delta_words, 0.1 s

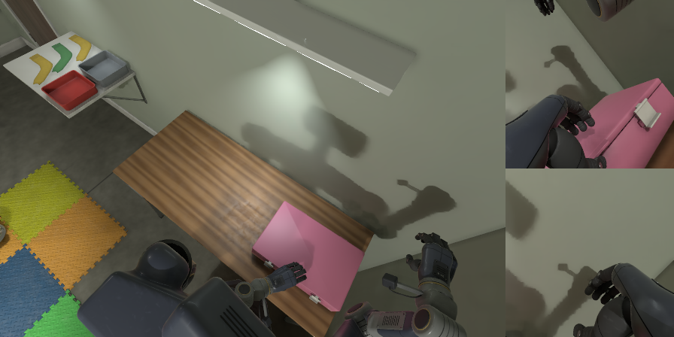R 492 684 145, 26 86 44, 44 -51 74, 44, tips 15 17 124, 21 76 125, 4 77 125, -13 77 122, -27 79 109. L 234 1060 104, 60 77 23, -71 64 -28, 45, tips 15 -16 124, 21 -76 125, 4 -77 125, -13 -77 121, -28 -80 110. Base. Camera 1161, 5 87 49, 100 -6 0

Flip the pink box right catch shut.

R right 0 open 1t500500500i500500500m500500500r500500500l500500500 L down 3 tipaway 0 close 16t499494499i500500500m500499501r500500500 B500500500
